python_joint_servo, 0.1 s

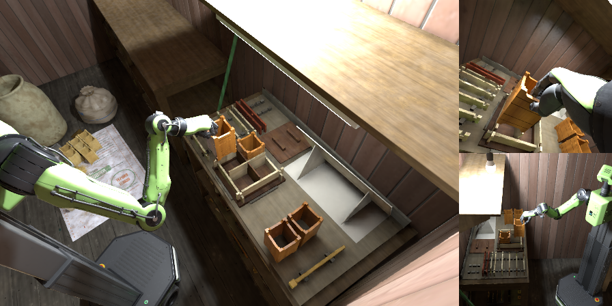R joints 15 33 124 -93 41, 528 -361 303, 27 -17 -95, 77 -56 31, 2, tips 15 38 123, 25 55 125, 8 57 126, -10 37 59. Torso joints 847. Base. Camera 28 -807 1054, 49 36 -80, 50 -86 -8
arm.servo_j([0.262, 0.574, 2.157, -1.628, 0.712])
arm.gripper.move(0.002)
arm.move_thumb(0.015, 0.038, 0.123)
arm.move_index(0.025, 0.055, 0.125)
arm.move_middle(0.008, 0.057, 0.126)
arm.move_ring(-0.010, 0.037, 0.059)
torso.move(0.847)
base.move(0.000, 0.000, 0.000)

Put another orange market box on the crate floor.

arm.servo_j([0.259, 0.576, 2.162, -1.627, 0.716])
arm.gripper.move(0.000)
arm.move_thumb(0.019, 0.067, 0.109)
arm.move_index(0.021, 0.040, 0.119)
arm.move_middle(0.005, 0.042, 0.118)
